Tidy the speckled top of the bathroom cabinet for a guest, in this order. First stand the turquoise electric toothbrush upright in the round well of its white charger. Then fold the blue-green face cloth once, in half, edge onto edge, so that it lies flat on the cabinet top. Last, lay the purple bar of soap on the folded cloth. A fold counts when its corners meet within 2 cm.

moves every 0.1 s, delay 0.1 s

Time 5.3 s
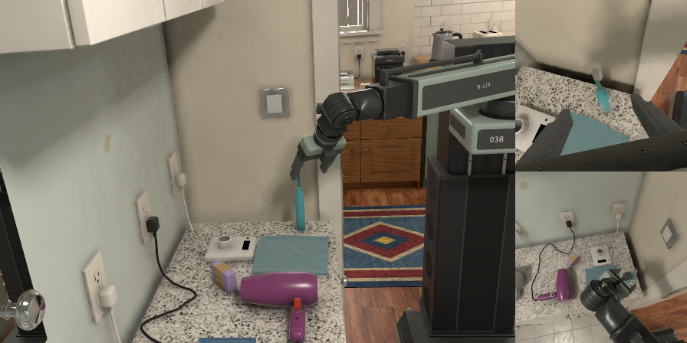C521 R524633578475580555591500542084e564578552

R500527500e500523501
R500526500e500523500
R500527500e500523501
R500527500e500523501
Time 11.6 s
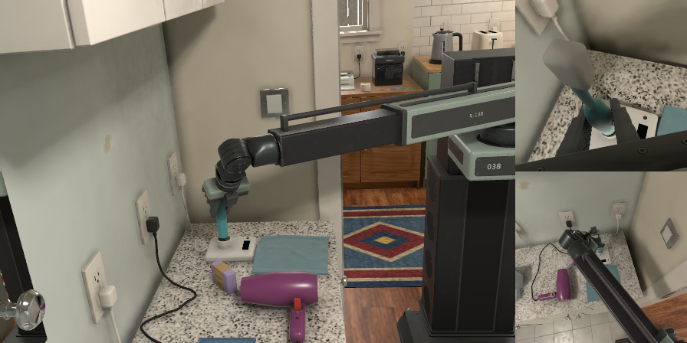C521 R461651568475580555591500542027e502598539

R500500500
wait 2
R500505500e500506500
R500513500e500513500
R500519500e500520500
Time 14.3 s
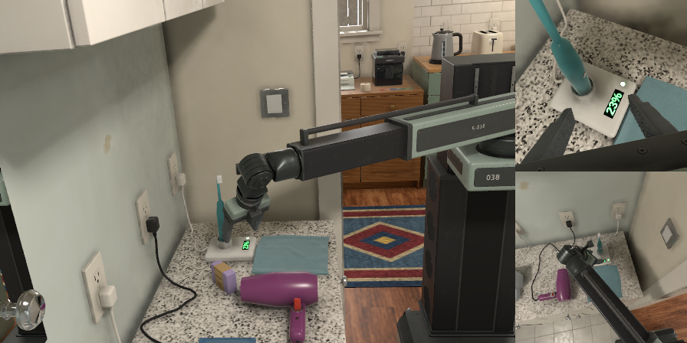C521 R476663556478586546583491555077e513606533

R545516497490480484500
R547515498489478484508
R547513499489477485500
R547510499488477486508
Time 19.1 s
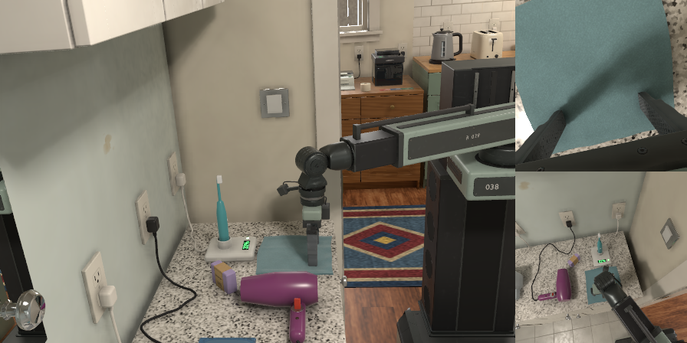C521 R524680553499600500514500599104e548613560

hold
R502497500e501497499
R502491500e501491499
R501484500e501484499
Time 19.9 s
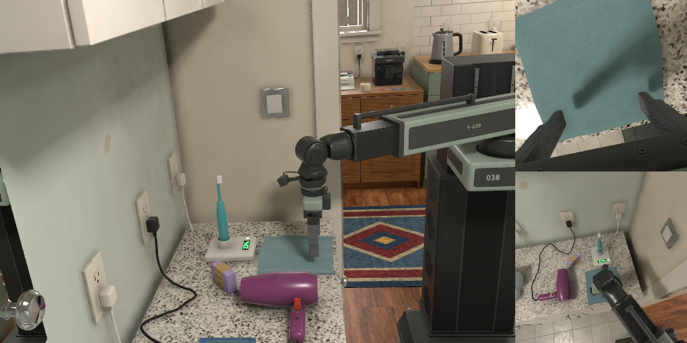C521 R524672552500600500513500599104e549605560

hold
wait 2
R489500521500499500463
R479500542500499500460
R473500553500499500460
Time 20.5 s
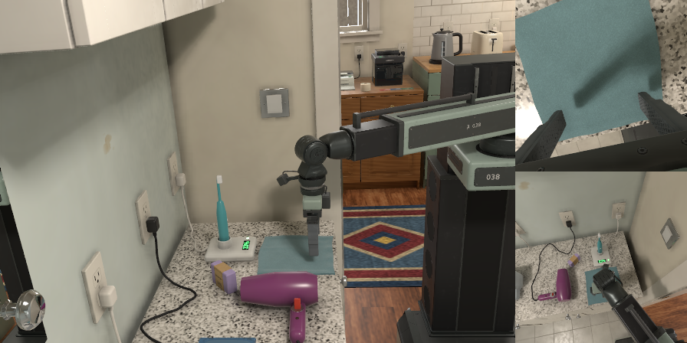C521 R523672555500600501513499599104e547605562

R475500547500499500460
R484500530
R494500512500500501460
R500500501501500501466
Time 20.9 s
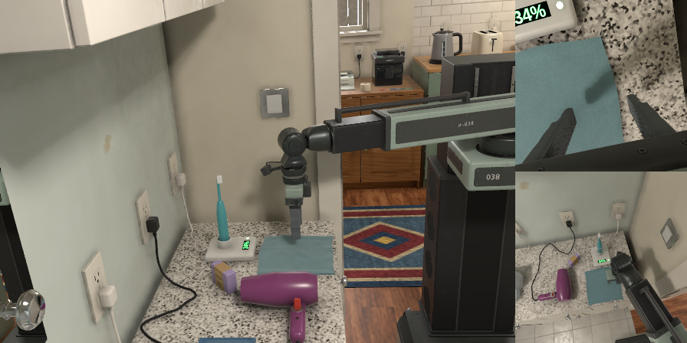C521 R513672574500600500512500599064e538605578

hold
hold
hold
hold
R500505500e500505500
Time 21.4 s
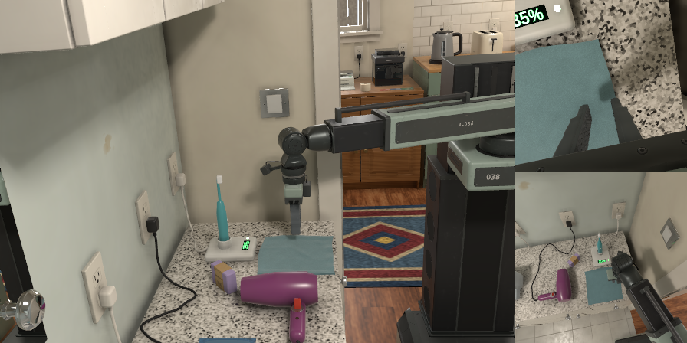C521 R513672574500600500512500599030e539605578

R500513500e500513501
R500519500e500519501
R500518500e500518501
R500512500e500512500
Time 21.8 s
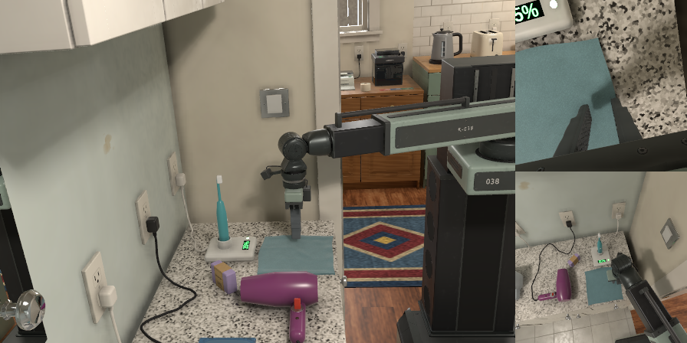C521 R513677574500600500512500599030e539610578

hold
hold
hold
hold
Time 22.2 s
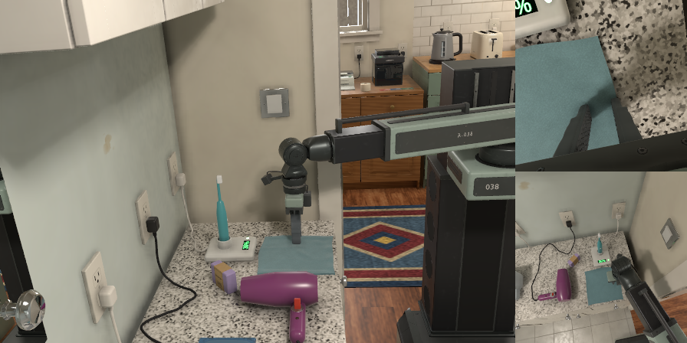C521 R513680574499600500512500599030e539613578

hold
hold
R500501500
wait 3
R500501499500500499490
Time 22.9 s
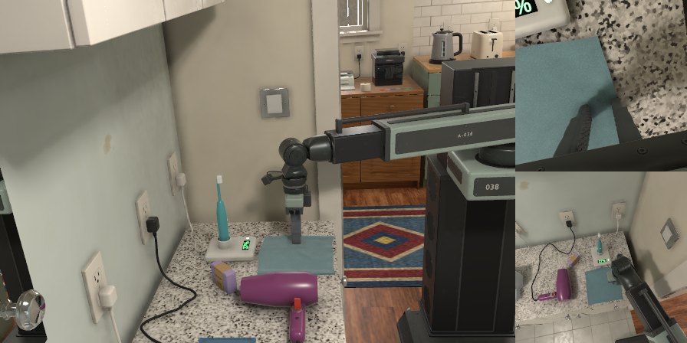C521 R513680574499600500512500599030e539613578

R500501498500500499490
R500501497500500500490
R499501496
R499501496501500500490
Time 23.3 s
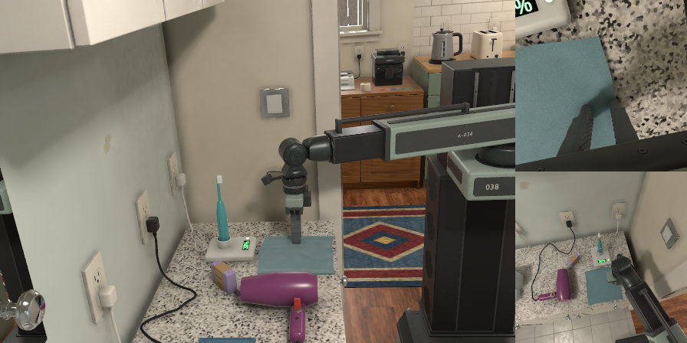C521 R513680573499600500512500599020e539613577

R499501497501500499490
R499501496500500500490
R499501497500500500494
R499501497500500500495
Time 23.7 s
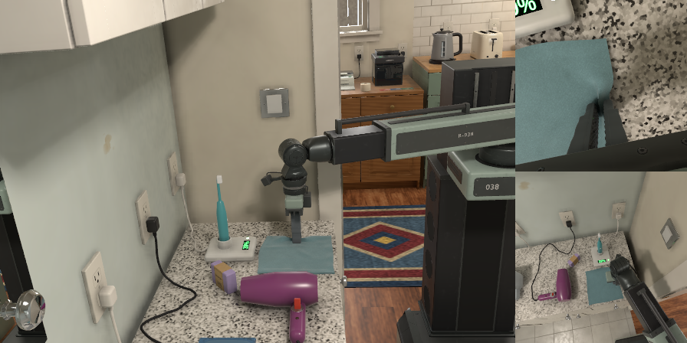C521 R513680573499600500512500599005e538613576

R499501496
R499501496
R499501495
R499501496500500500490
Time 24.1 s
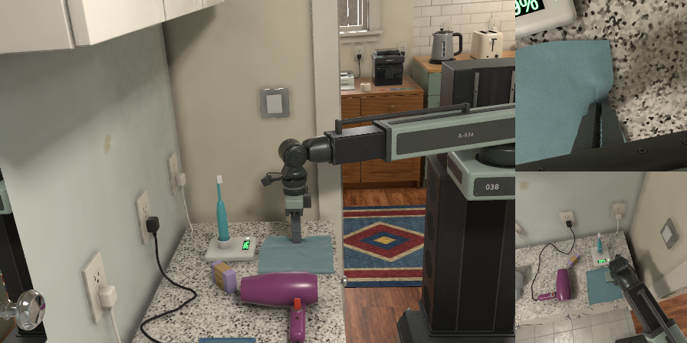C521 R513680572500600501512499599005e538613576

hold
hold
hold
hold
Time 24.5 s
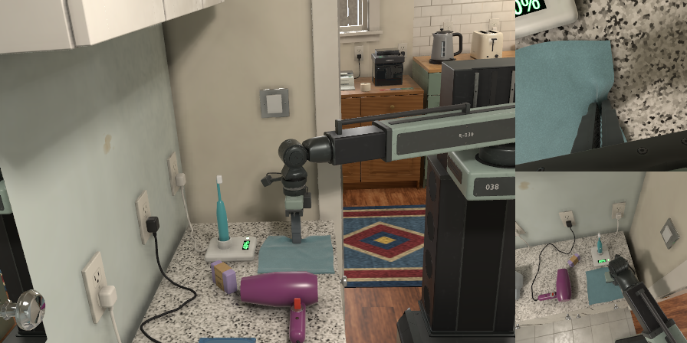C521 R513680572500600501512499599004e538613575

hold
hold
R500500497507500500500
R500498496515500499500
R499495495519500499500
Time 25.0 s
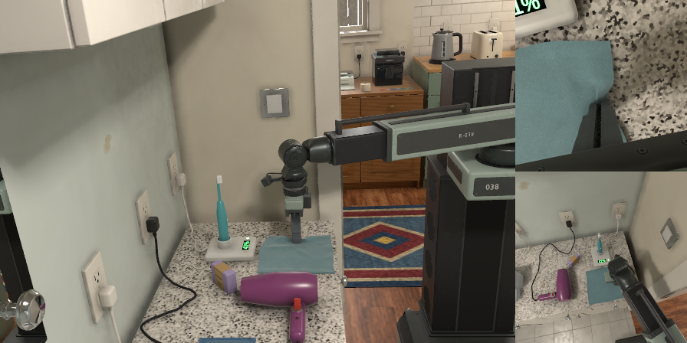C521 R513680571500600507512493599004e538613569

R499491495520500499500
R499487495520500499500
R499484492520500500500
R499482488520500500500
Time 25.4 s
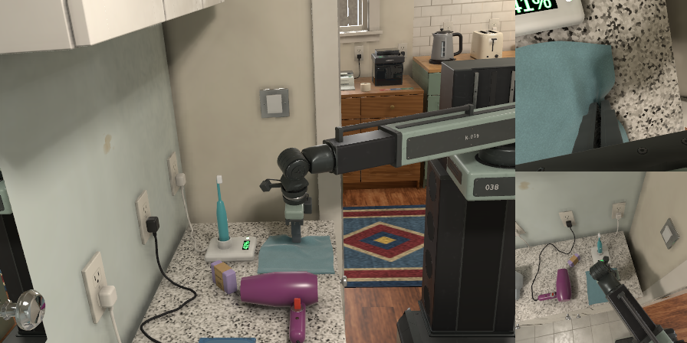C521 R513676569501594534511466593004e536613552

R499479484520500499500
R497477479519500499500
R497477476517500499500
R497482473512500500500
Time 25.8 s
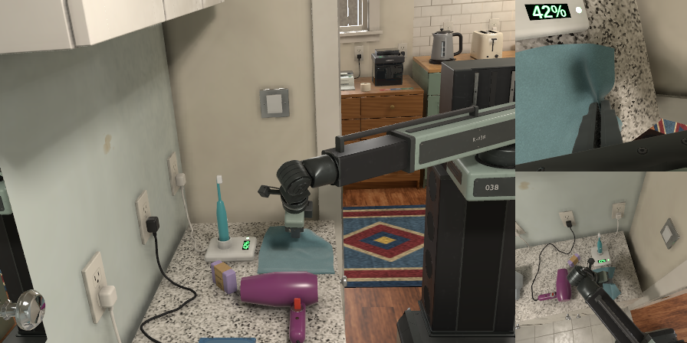C521 R512669563502583556511444582004e534613536

R497488472507500500500
R497495471
R497501471499500500500
R497508473495500500500
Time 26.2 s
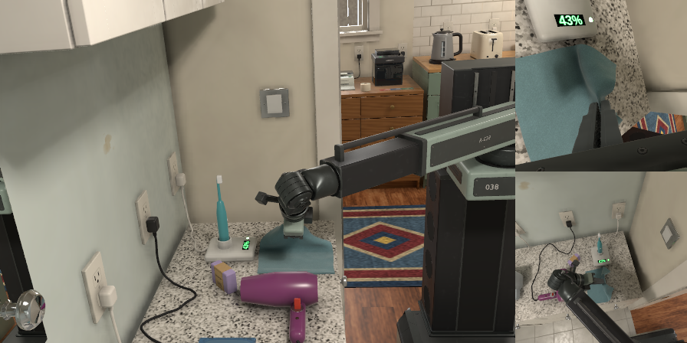C521 R511664550502576565511435575004e531613517

R497513476491500500500
R498517480488500500500
R499518484486500500500
R499518491485500501500
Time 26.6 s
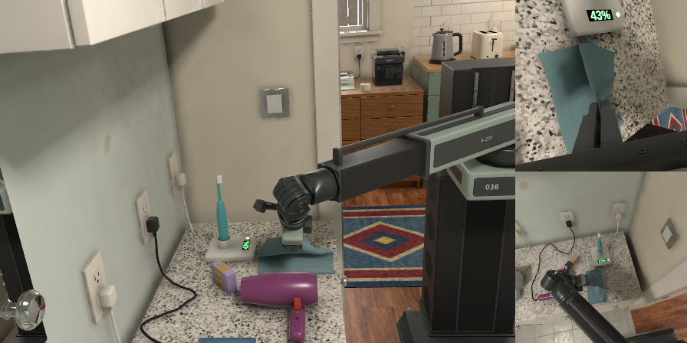C521 R510668541502582557511443582004e530613516

R499517497485500501500
R500515500485500500500
R501513500486500500526
R500508500491500501500
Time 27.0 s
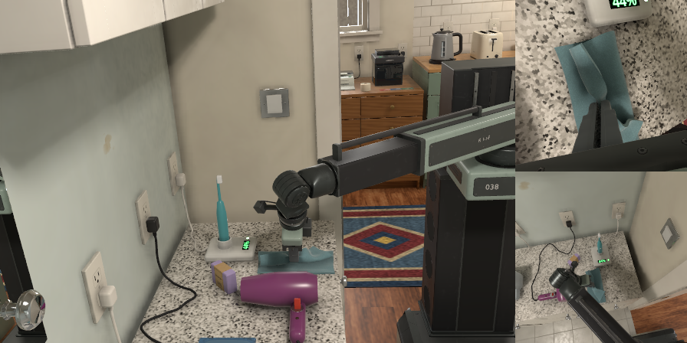C521 R509675539502592539511461592004e531613524

hold
R500501500499500500500
R500500500501500500500
R500495498507500500500
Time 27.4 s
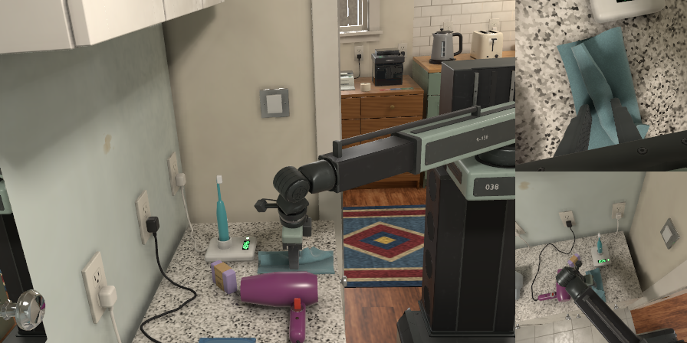C521 R509677539501595531512469594030e532613529

R500489495513500499500
R499484492517500499500
R498481491517500499500
R499479487517500499500
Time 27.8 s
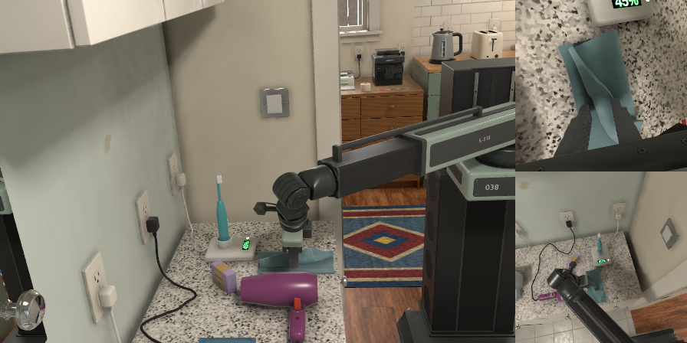C521 R509672537502588548511452587030e530613515

R499478485516500500500
R499485489510500500500
R499493496504500500500
hold
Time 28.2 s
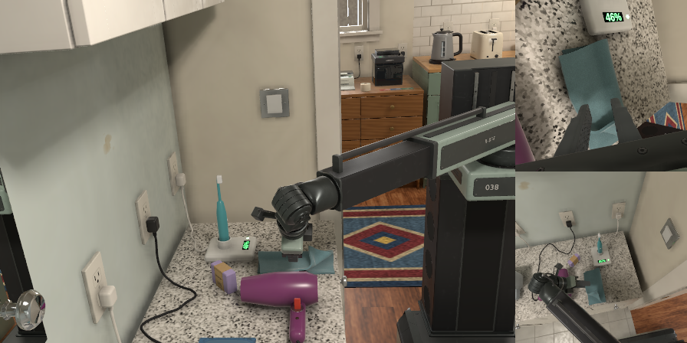C521 R509665532503578563511437577030e529613503

hold
hold
R494504499497496503505
R487508497494491507514
R480510496491486512500
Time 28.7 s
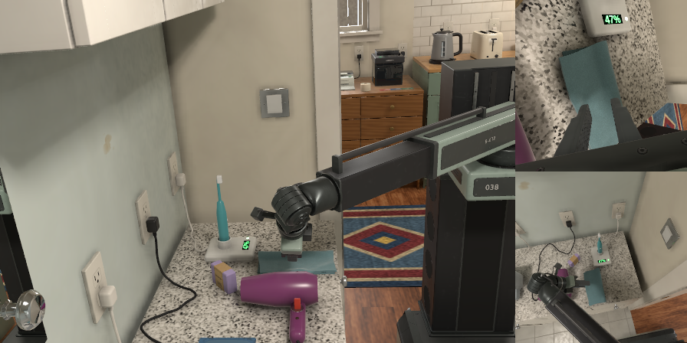C521 R508666532500578562510438578030e529613504

R474508495489482515522
R472504494489480516500
R472500493489479516510
R472498493488480515500
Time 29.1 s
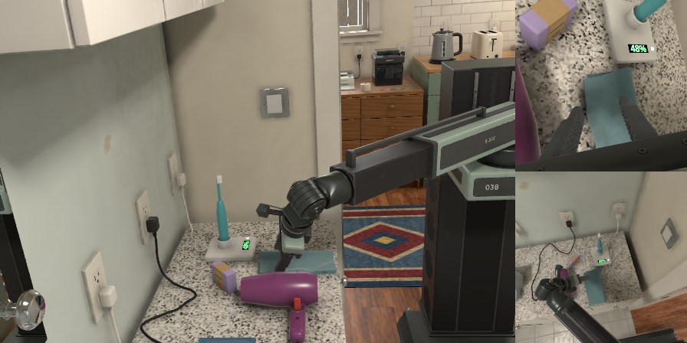C521 R498669530472583548501451587052e538613511

R472496493488480513510
R472496493487480510500
R473496493486480508509
R473496493484480506500
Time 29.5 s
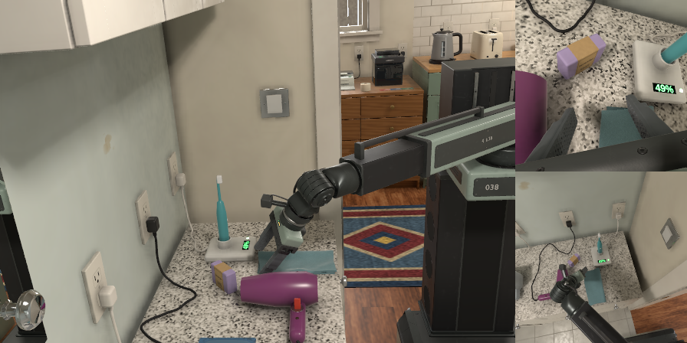C521 R486668527447582522484464592071e544613525

R473494493483480505510
R473492494481480503500
R474490494481481502506
R477488496483484502500
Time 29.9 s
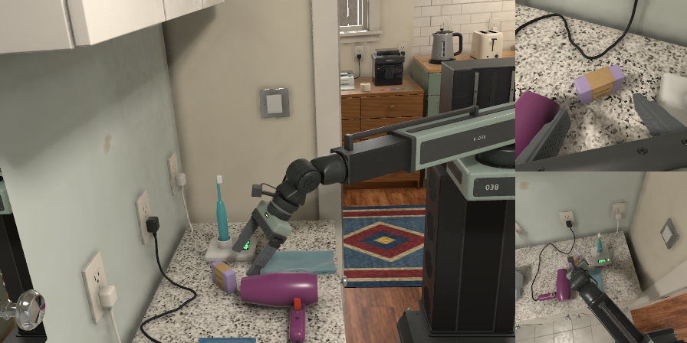C521 R475666525440579487460484590090e539613543

R483488496486487502500
R491491498492492501500
R496496499
hold
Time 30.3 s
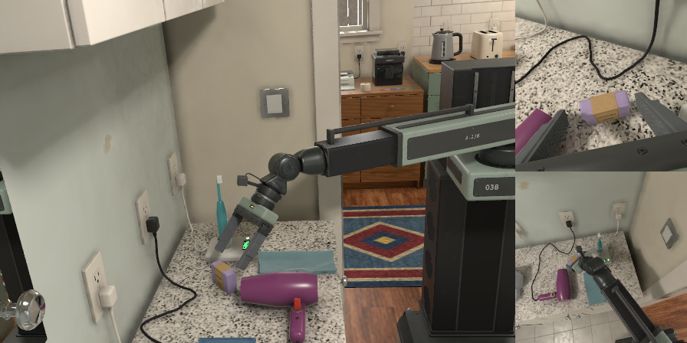C521 R468662523443573462444500583096e530613556

R500499500
R500500500
R498504501501500498500
R496509502503499495500
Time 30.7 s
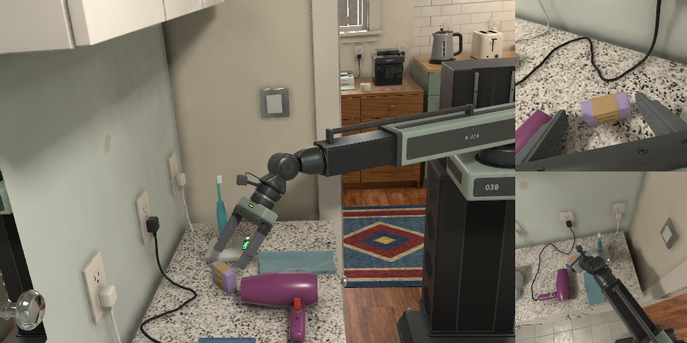C521 R468662523443573462444500583096e530613556

R495514501505499492500
R495517499507499491500
R495517498508500490500
R496516498508500490500
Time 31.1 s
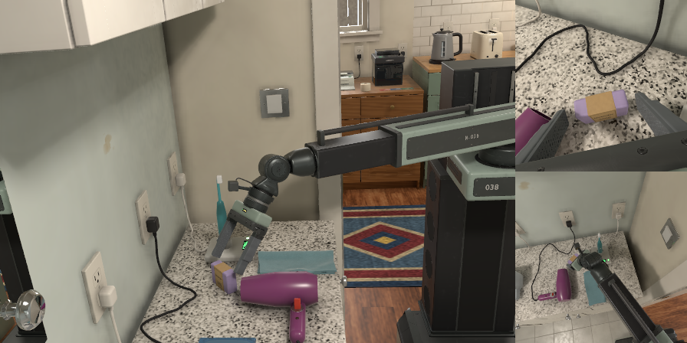C521 R466667523451580466443500582096e523613553

R497513498506500491500
R498509498504500493500
R499505499
R500501499501500499500
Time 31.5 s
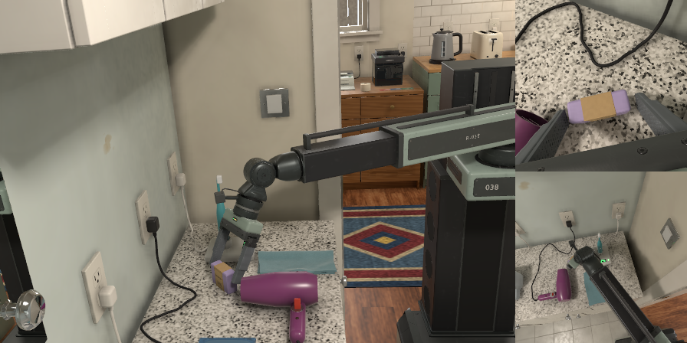C521 R464672523461588473443500582096e515613548

hold
R500500500500500500460
R500500500500500500460
R500500500500500500460
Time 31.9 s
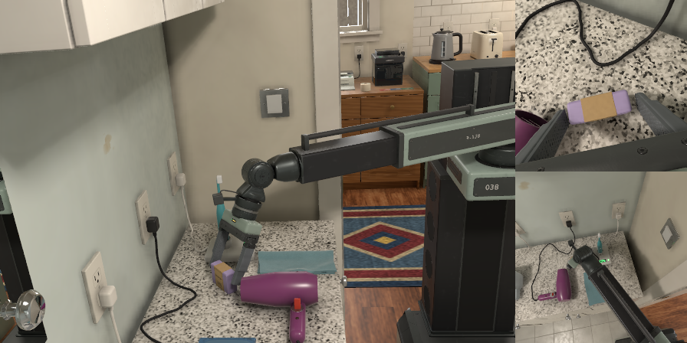C521 R464673523462589474443500582096e514613547

hold
hold
R500499500500500500460
R500499500500500500490
